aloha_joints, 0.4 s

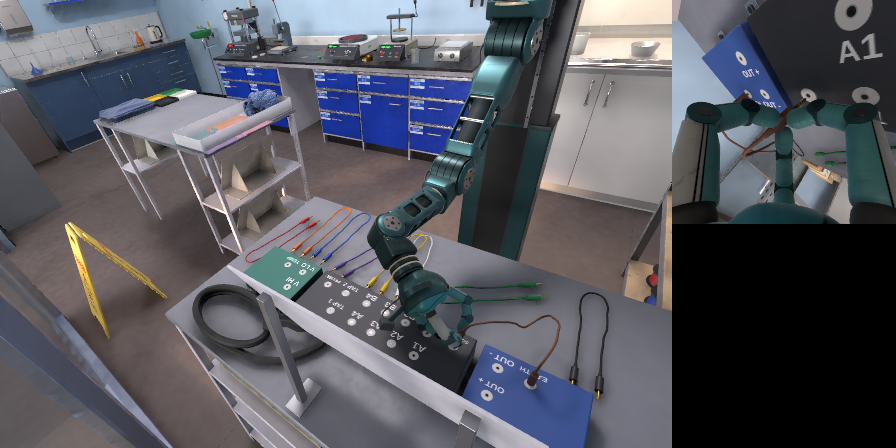R joints 7 39 56 65 -67 143, 636 125 912, -3 67 -74, -84 -43 -35, 11, tips 0 -14 136, 11 6 135, -13 8 136. Torso joints 676. Base. Camera 1043 224 1503, -59 -54 -60, -59 79 -12
[0.117, 0.686, 0.982, 1.141, -1.176, 2.491, 0.07, 0.000, -0.014, 0.136, 0.011, 0.006, 0.135, -0.013, 0.008, 0.136, 0.676, 0.000, 0.000, 0.000]

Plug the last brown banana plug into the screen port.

[0.145, 0.693, 0.904, 1.241, -1.158, 2.452, 0.06, 0.000, -0.013, 0.135, 0.010, 0.006, 0.135, -0.012, 0.006, 0.135, 0.676, 0.000, 0.000, 0.000]
